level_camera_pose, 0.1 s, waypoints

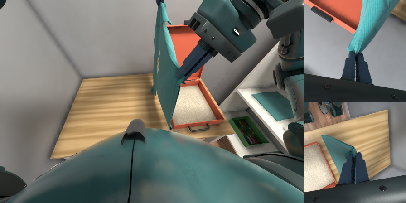R 75 153 199, -51 86 -7, -85 -51 -11, 5. L 27 71 519, 23 70 68, -91 40 -12, 4. Base. Camera 533, 0 80 60, 100 0 0
R519538300449586493415449489005 L507518380523570568409540488004 B500500500

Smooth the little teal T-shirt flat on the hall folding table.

R520533300448585493416448489006 L508512380524569568410542489005
